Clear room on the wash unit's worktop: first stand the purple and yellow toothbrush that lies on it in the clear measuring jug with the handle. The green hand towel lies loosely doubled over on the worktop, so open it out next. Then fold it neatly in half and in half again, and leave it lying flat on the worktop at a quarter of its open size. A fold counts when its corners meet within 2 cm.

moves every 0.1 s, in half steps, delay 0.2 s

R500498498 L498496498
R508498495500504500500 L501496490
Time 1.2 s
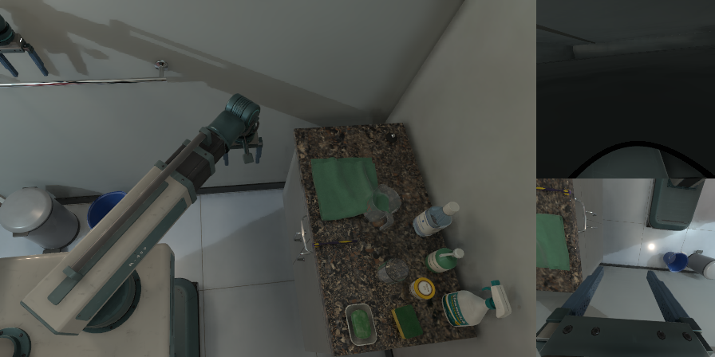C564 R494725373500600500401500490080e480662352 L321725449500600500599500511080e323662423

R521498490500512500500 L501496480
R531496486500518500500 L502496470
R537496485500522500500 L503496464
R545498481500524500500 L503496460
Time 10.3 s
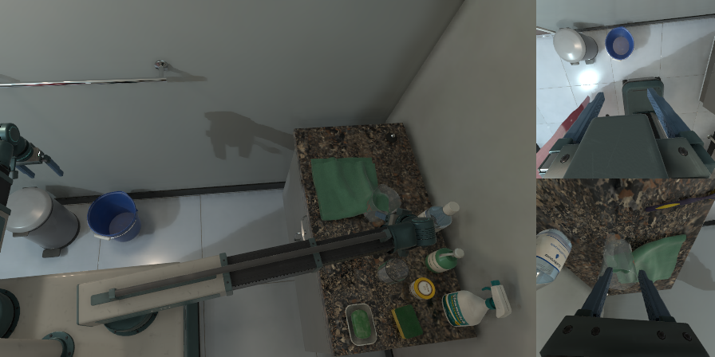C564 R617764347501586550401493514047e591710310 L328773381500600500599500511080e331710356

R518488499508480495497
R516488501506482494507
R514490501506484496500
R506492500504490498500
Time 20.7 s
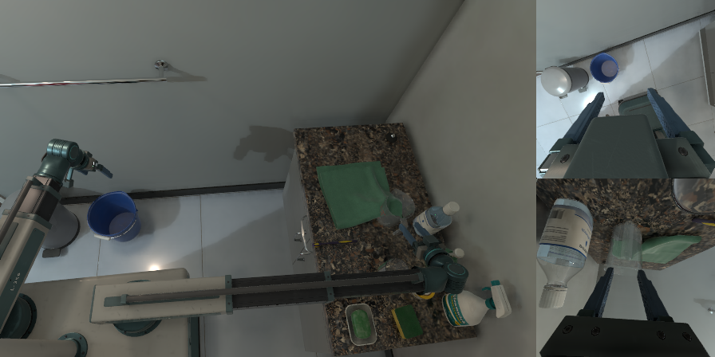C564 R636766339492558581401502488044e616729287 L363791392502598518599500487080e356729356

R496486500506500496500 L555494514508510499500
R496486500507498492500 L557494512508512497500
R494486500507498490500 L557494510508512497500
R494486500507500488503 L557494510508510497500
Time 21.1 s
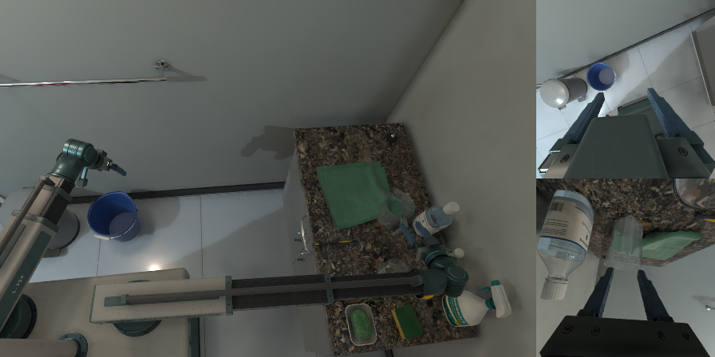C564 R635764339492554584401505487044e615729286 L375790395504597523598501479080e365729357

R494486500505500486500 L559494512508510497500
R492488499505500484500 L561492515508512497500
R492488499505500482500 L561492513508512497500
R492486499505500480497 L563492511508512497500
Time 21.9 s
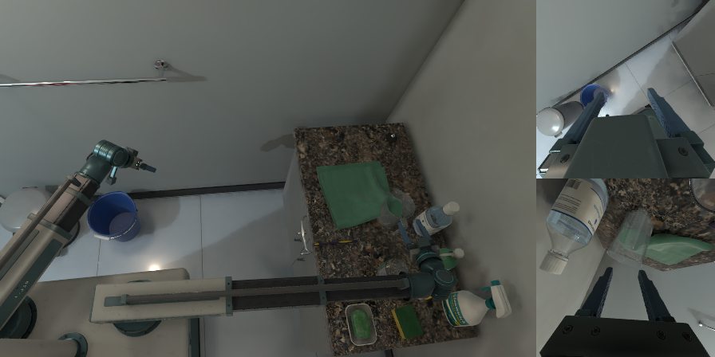C564 R633760339504549587406531488046e606729284 L403788400513593533593501462080e383729357

R490488499500502472500 L567490511508510497500
R490490497498502470500 L569490511508512497500
R490490497496502468500 L567490511508512495500
R490490499496502468497 L568490509506512494500
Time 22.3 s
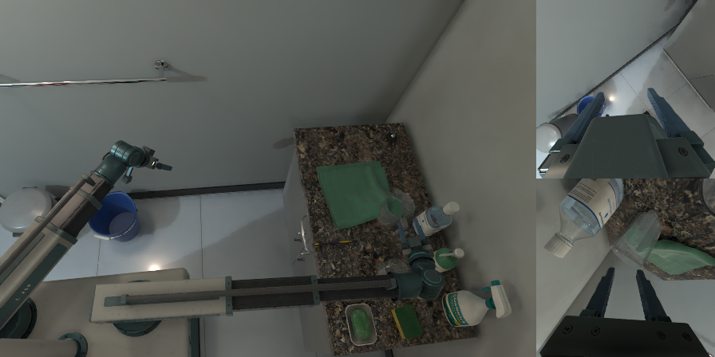C564 R632759339516546587414550489040e597729283 L419787403518591538589501455080e393729358

R490490499494502467500 L570488507506512494500
R492490497492504467495 L570488507508512495500
R492490497492504469506 L570488507508512495500
R490490497490504469500 L568488507506510494500
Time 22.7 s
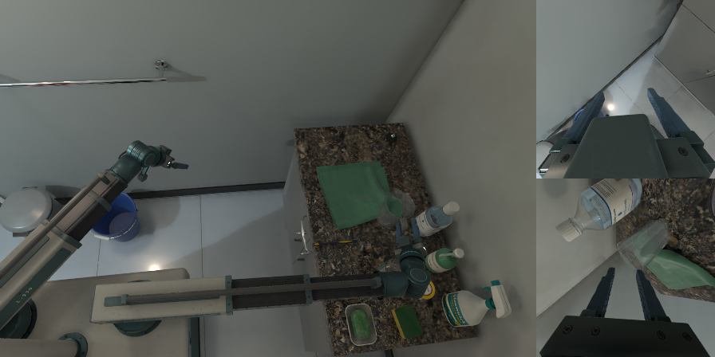C564 R630758339528545585429569487035e588729284 L435785405525588541585500447080e403729359

R492490497488504469500 L568486505506510494500
R492488497488504469500 L568486505506512494500
R492488497488504469500 L570486505506512494500
R492490497486502471497 L570486505509510493500
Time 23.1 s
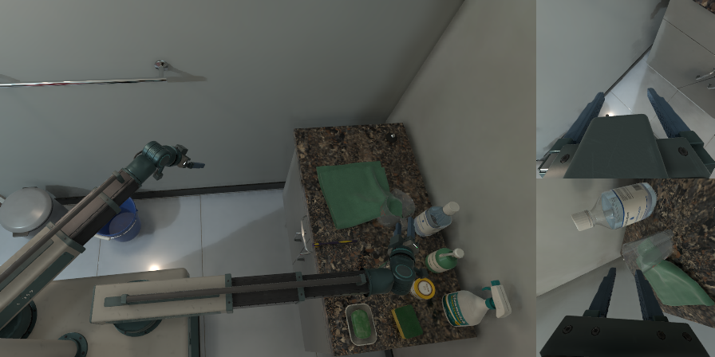C564 R628757339541543580447583483035e578729286 L450783406532585543580500440080e413729360

R494492498486502473500 L568486503509510493500
R496490498486504475496 L566486501506512494500
R496488498488504475500 L566486501506512494500
R494488498486504477500 L568486499506510494500
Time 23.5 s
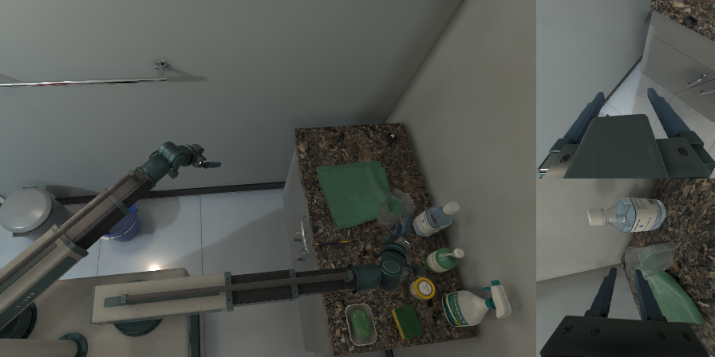C564 R627756338552541575465590475031e570729289 L466780408539581544575501434080e424729361

R496490498486504477500 L570486497504510494500
R496490498486504479500 L568486497505510492500
R496490500484504479500 L569484495507510492500
R494490500484504479503 L567484493506510494500
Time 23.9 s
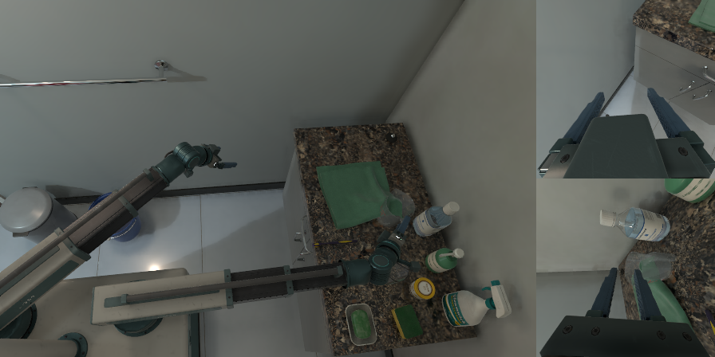C564 R627754338561539569480592465031e564729291 L481778407545577544569500428080e434729362

R496490498484504479500 L565486493504510494500
R496490498482504479497 L567484493505510492500
R496490500481504481500 L567484493505510492500
R494490500481504481493 L567484491504510494497
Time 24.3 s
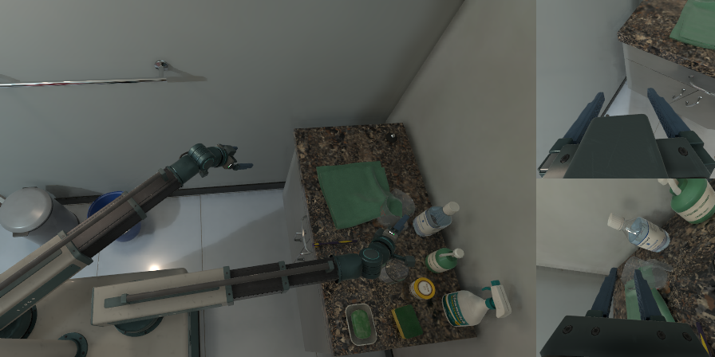C564 R626753338569537562494588454034e559729295 L497776406552573544564500423080e444729362

R496490498481504481500 L565484489504510494500
R496490498481504483500 L563484489504508494500
R496490500481504485500 L565484487504508494500
R496490500479504484500 L565484489504510494500
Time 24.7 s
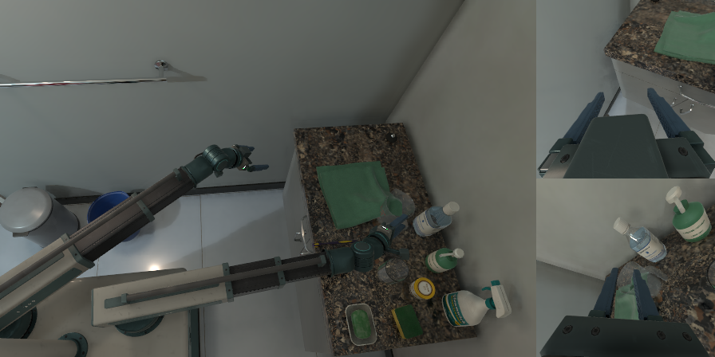C564 R626752338576536554504581441027e554729299 L512773404559569542558500418078e454729362

R496490500479504484500 L561484488504510494500
R494490500479504484497 L559484488502508494500
R494490498481504487500 L557484490502508494500
R496492498481504487500 L557484488502508494503
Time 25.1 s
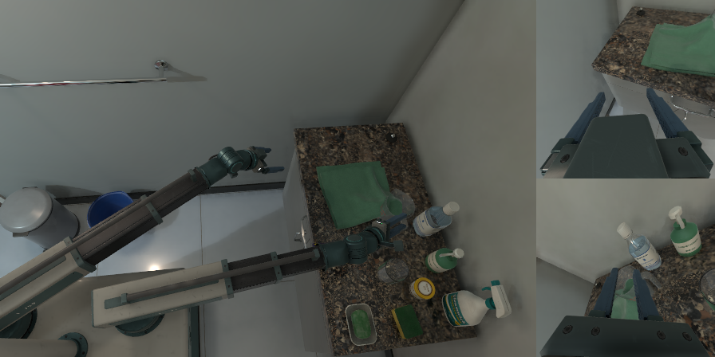C564 R625751338582534547512569429027e550729303 L526771401564565540552501415077e465729361

R498492498479506488500 L555484488502508494500
R496492500479506488500 L555484488502508494500
R496490500481504489500 L553484488502508494500
R496490498481504491500 L551484486504506494494
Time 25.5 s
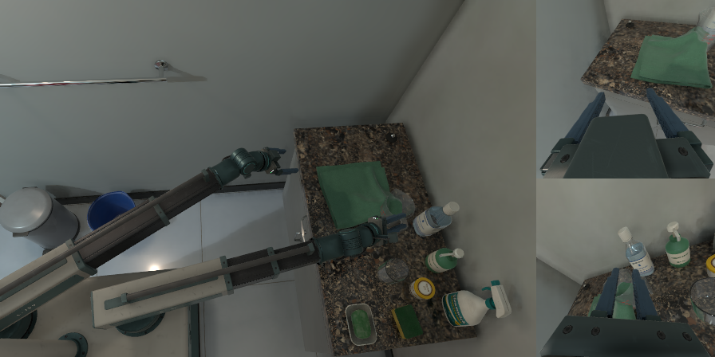C564 R625750338586533538515556418024e547729307 L539769399569562537547500412078e474729361

R496492500481504491500 L551484486502506494500
R496492500480504493503 L547486487502506494500
R498492500480504493500 L545486487502506496504
R498492500480504493497 L547486485502506496500
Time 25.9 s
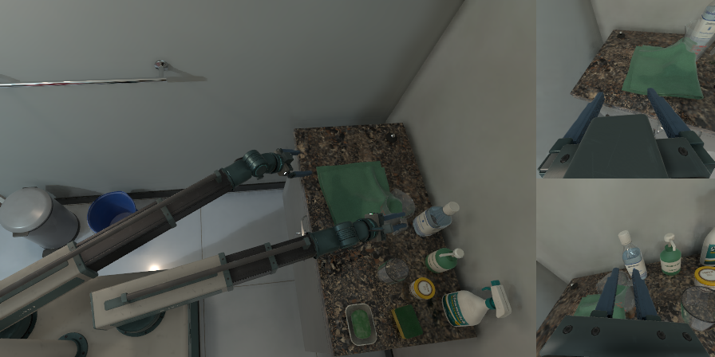C564 R624750338590532531516541410024e544729311 L551766396574558535543500410074e483729361

R496492500480504493500 L547488485502506496500
R496492498482504493500 L545488485502506496500
R498492498482504495500 L541486485502506494500
R498492500482504495493 L539486487500506494503
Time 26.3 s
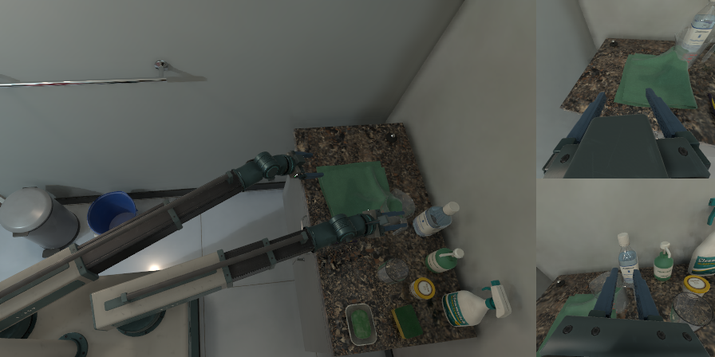C564 R624749339592531523515526405027e542729315 L562765393577555532538501408074e491729360

R498492500484504495500 L539488487500506496500
R496494500484504497500 L537488489502504496500
R496494498484504497500 L535488489502504496496
R498492498486504497500 L533488488500504496495
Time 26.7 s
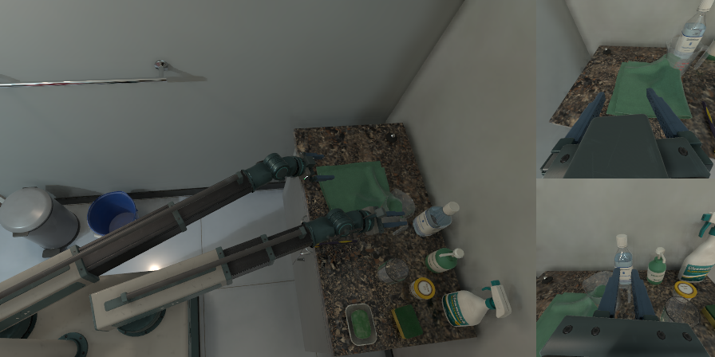C564 R624749339594530517513513402020e542729318 L571763391580552530534500406077e498729359

R498492500486502497500 L531488488500504496500
R498494500488502497503 L527490490502504496505
R496494498 L515492493
R498494498498500500500
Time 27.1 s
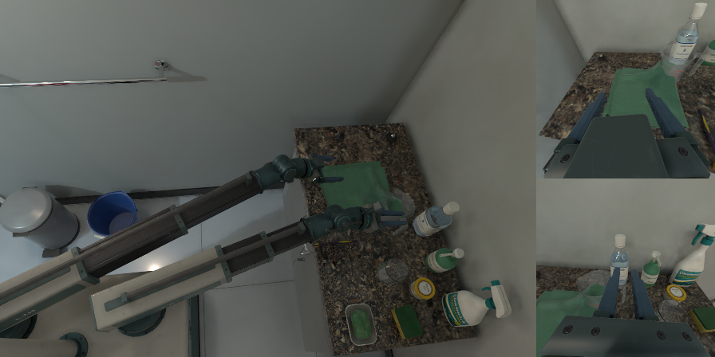C564 R624748339595529511511502401020e541729322 L579762388582550528532500405072e505729359

R498494498
R498494498500500500496
hold
hold
R498498500500500500506 L498498500
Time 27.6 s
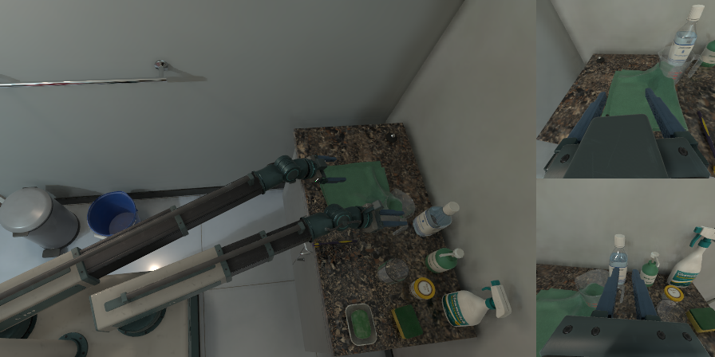C564 R624748339595529510511500401023e541729322 L580761388582550527531501405072e506729358

R498508500e504512502 L498508498e502512500
R498522500e502526502 L498522498e502526500
R498534498e504538502 L498536498e504538500
R498544498e504544500 L498546500e506544502
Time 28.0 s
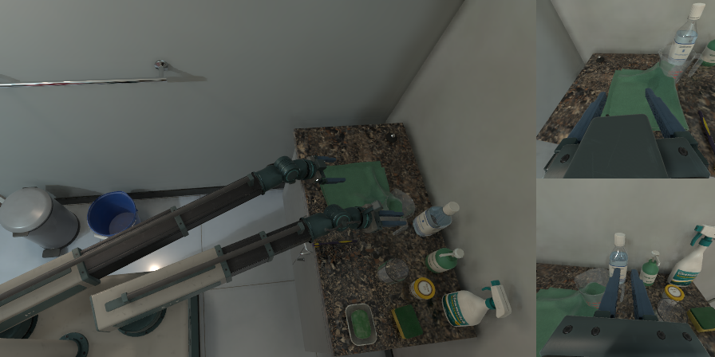C564 R624750339595529510511500401019e541731322 L580763388582550527531501405072e506731358

R498554498e506544502 L498554500e508544503
R498548500e506544502 L498548500e506544502
R498542500e504542502 L498544498e504542500
R498544500e504544502 L498544498e504544500
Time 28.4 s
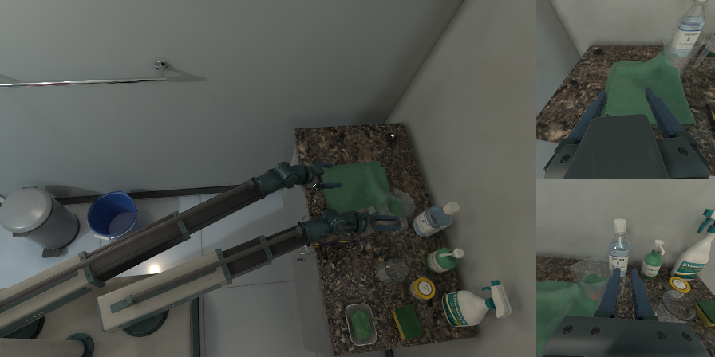C564 R624761339595531510511500401019e541740322 L580774388582551527531501405072e507740359

R498544498e504542500 L498544498e504542502
R498542498e502542500 L498542500e504542502
R498542498e502542500 L498544500e504542502
R498542500e502542502 L498544500e504542502
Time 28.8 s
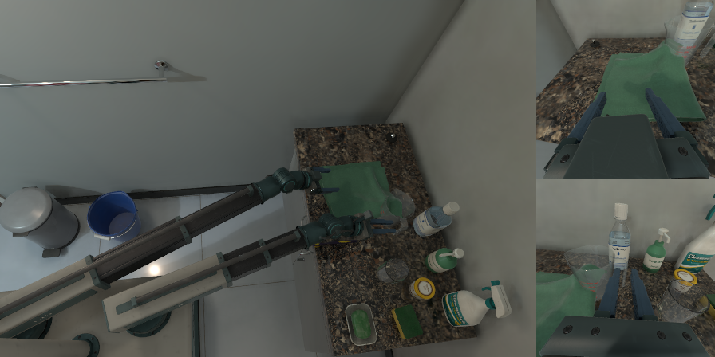C564 R624771339595531510511500401019e541750322 L580784388582551527531501405072e507750358

R498538500e502542502 L500540498e502542500
R498528500e500540500 L498528498e500540500
R498514498 L498514498
hold
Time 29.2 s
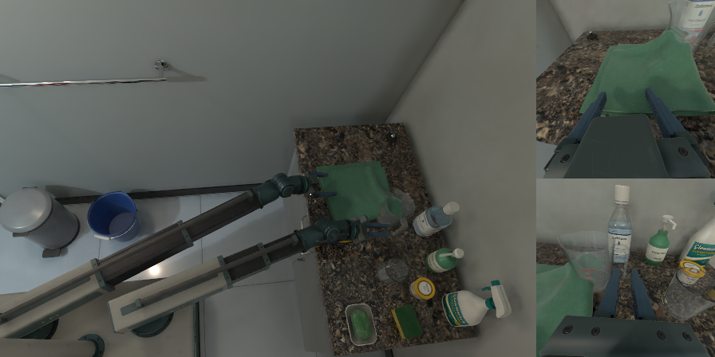C564 R624780339595530510511500401019e541760322 L580793388582550527531501405072e507760359

L498494500
hold
hold
hold
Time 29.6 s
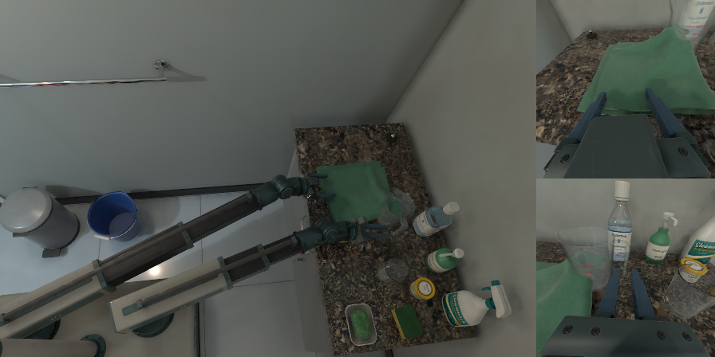C564 R624782339595529510511500401019e541763322 L580795388583549527531501405072e506763358

R506494500
R516494501
R522494502
R524494502
R528494502
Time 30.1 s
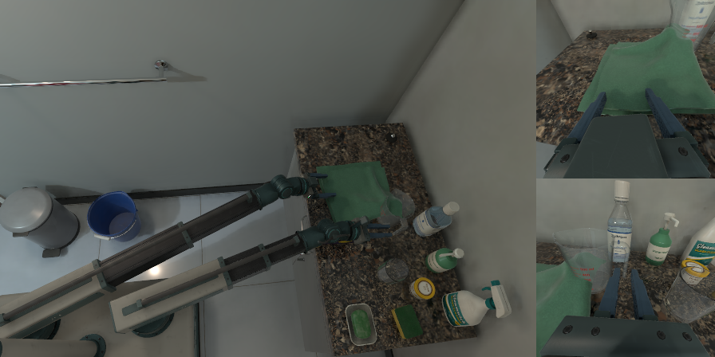C564 R626782339595529510511500401019e543763322 L580795388582549527531501405072e506763358

R530494502
R530494502
R530494502
R528494502
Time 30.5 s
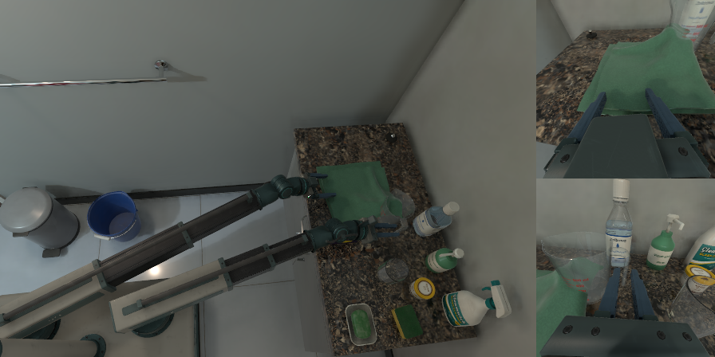C564 R633782339595529510511500401019e549763323 L580795388582549527531501405072e506763358

R526494502
R522494500
R518494499
hold
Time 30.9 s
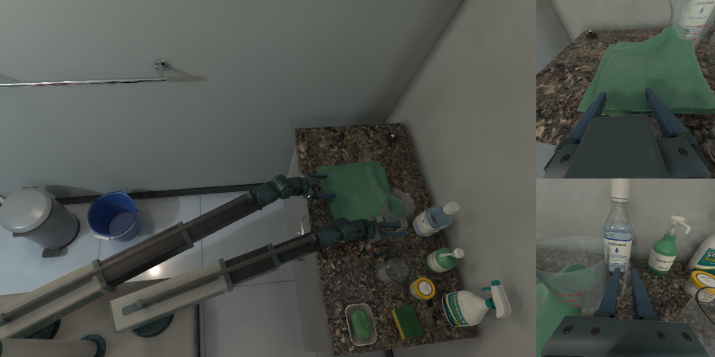C564 R640782340595529510511500401019e556763324 L580795388582549527531501405072e506763358

hold
R498494498
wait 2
R498502500e502508502 L498504500e504508500
R498514500e502520502 L498516498e504520500
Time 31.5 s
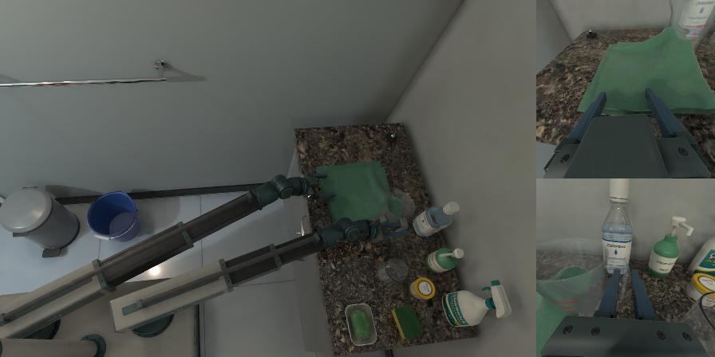C564 R641782340595529510511500401019e558763324 L580795388582549527531501405072e506763358

R498522500e502526502 L500522498e504526500
R498514498 L500514500
L498502500
hold
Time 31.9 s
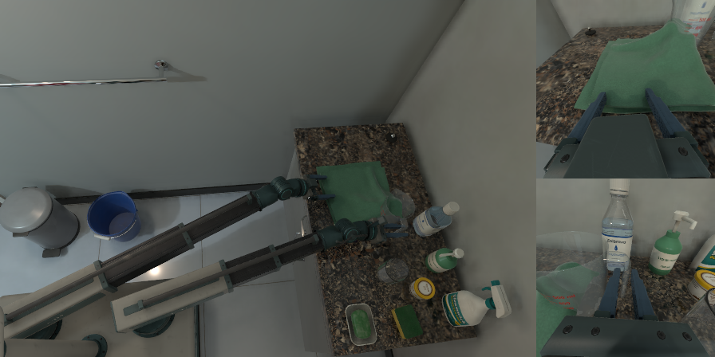C564 R641785340595529510511500401019e558767324 L580798388582550527531501405072e506767358

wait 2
R498494500500500500495 L498498500500500502490
L498498500500500502490
L498498500500500502490
hold
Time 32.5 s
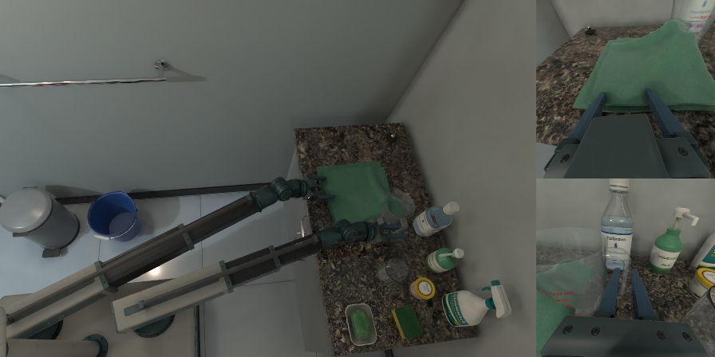C564 R641786340595529510511500401019e558767324 L580799388583549527531500405072e506767358

R500496500
hold
R498494500500500500496 L498498500500500502491
hold
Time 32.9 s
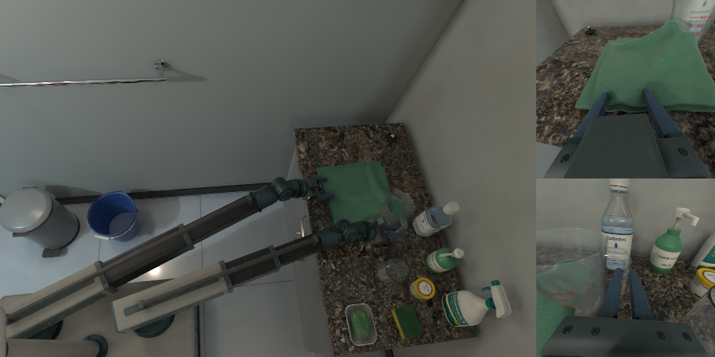C564 R641786340595529510511500401014e558767324 L580799388583549527531500405062e506767358

R498496500500500500497
hold
R500496498500500500497 L498498500500500502493
R500496498500500500497
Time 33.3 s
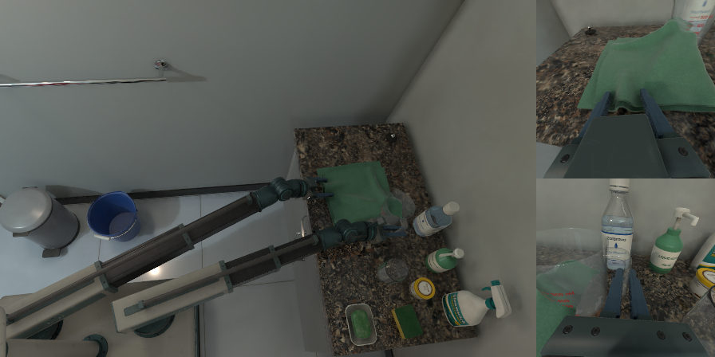C564 R641786340595529510511500401010e558767324 L580799388583549528531501405054e506767358

R498496498498500500497
hold
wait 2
R500496500498500500495 L498498500500500502490
L498498500500500502490
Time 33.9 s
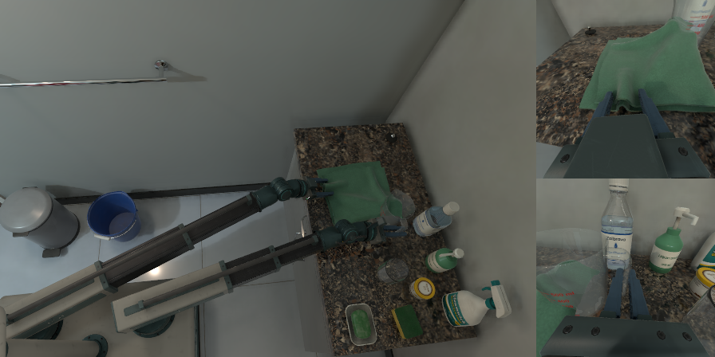C564 R641786340595529511511501401010e558767324 L580799388583549528531501405047e506767358

L498498500500500502490
hold
L498498500500500502503
hold
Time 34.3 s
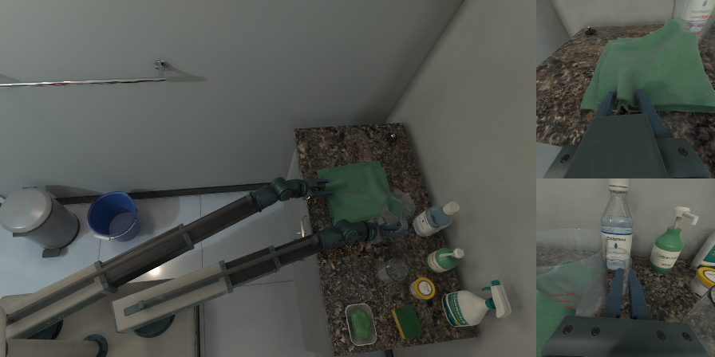C564 R641786340595529511511501401009e558767324 L580799388583549528531501405037e506767358

L498498500500500502493
hold
L498498500500500502490
L498498500500500502490
hold
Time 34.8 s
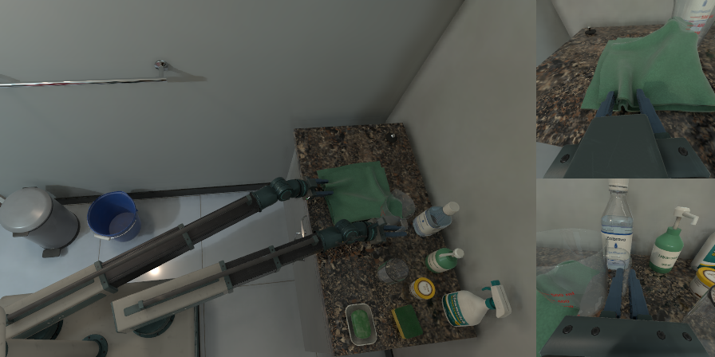C564 R641786340595529511511501401009e558767324 L580799388583549528531501405039e506767358

L498498500500500502503
L498498500500500502493
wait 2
L498498500500500502504
hold
